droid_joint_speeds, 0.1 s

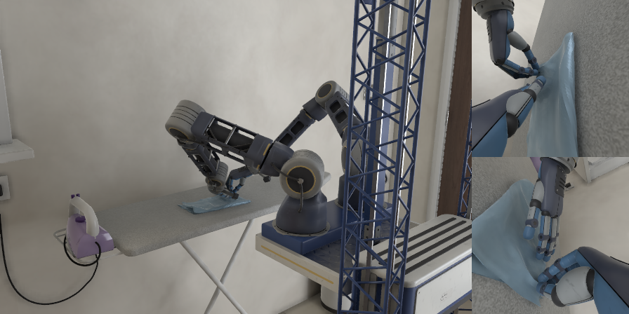R joints 37 62 44 107 -60 -12 -26, 760 -57 902, 35 8 -93, 45 86 24, 0, tips 13 35 103, 18 44 105, 3 46 105, -11 41 102. L joints 39 66 50 117 18 -23 -99, 718 60 871, 28 10 -96, -62 78 -10, 25, tips 47 -87 62, 22 -120 82, 4 -129 85, -15 -121 82. Torso joints 601. Camera -619 1012 1498, 76 -60 -25, -62 -79 0

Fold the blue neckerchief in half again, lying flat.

[0.35, 0.43, 0.58, -0.11, -0.61, 0.53, 0.08, 1.00, 0.000, 0.000, 0.000, 0.000, 0.000, 0.000, 0.000, 0.000, 0.000, 0.000, 0.000, 0.000, 0.00, 0.06, -0.02, -0.02, -0.05, -0.03, 0.00, 0.70, 0.000, 0.000, 0.000, 0.000, 0.000, 0.000, 0.000, 0.000, 0.000, 0.000, 0.000, 0.000, 0.000]
